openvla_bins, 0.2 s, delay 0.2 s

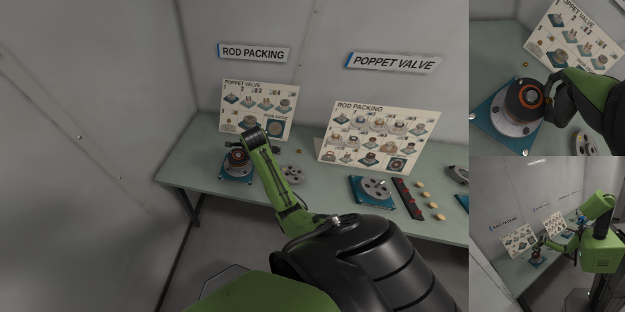R 54 -6 711, 0 66 75, 10 -75 66, 2, tips 10 34 107, 25 57 109, 7 44 72, -10 41 64. Base. Head -26 49. Camera 638, 0 -66 -75

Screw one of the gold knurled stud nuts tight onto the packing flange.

128 128 128 128 128 128 0 130 128 127 127 129 128 128 128 128 128 128 128 128 128 128 128 128
